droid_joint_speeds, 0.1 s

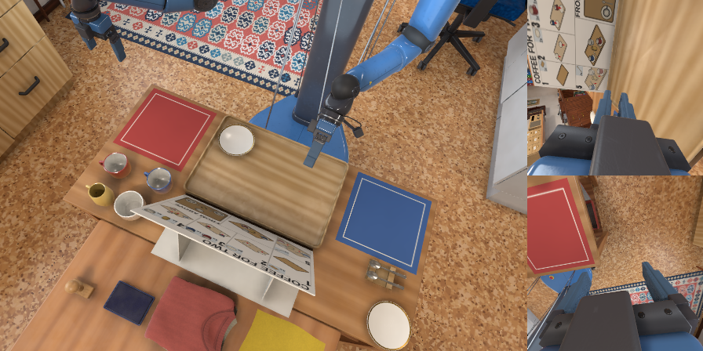R joints 49 29 83 0 -112 -49, 420 -601 178, 0 0 -100, 0 -100 0, 94. L joints -27 -17 113 -27 -47 -56, 482 94 128, 81 -4 -58, -58 2 -82, 17. Torso joints 704. Base. Camera 937 87 926, -41 -11 -91, -40 91 7

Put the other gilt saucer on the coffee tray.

[0.00, 0.00, 0.00, 0.00, 0.00, 0.00, 0.00, 0.36, 0.36, -0.17, -0.16, -0.33, 0.16, 0.84, 0.000, 0.000, 0.000, 0.00]
